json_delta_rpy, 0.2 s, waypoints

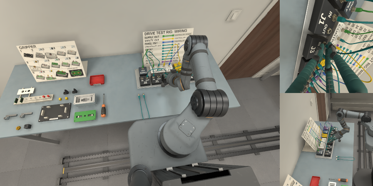R 580 -139 70, 74 7 -67, 25 90 36, 17. Base. Head -8 62. Camera 2 160 908, 47 -7 -88, -14 -99 0

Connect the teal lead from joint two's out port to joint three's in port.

{"arm": {"position": {"x": -2.5, "y": 0.3, "z": -10.9}, "rotation": {"roll": 0.2, "pitch": 2.0, "yaw": 0.0}, "grip": 0.00}, "base": {"forward": -0.1, "left": -0.1, "turn_left": 0.0}, "head": {"pan": -0.1, "tilt": 0.0}}
